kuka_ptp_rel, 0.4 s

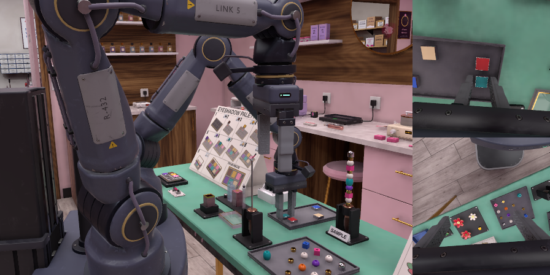R joints -36 -5 -14 105 -20 87 24, 323 -206 293, 0 0 -100, 0 100 0, 110. L joints -26 45 -31 100 1 41 109, 477 181 22, 0 0 -100, -95 -30 0, 28. Torso joints 530. Base. Camera 134 -828 451, 12 97 -19, 99 -12 -2

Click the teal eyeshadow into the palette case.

L: PTP_REL {A1 -0.08, A2 -0.08, A3 -0.03, A4 0.10, A5 -0.02, A6 0.00, A7 0.04}
L: GRIP(16.1)
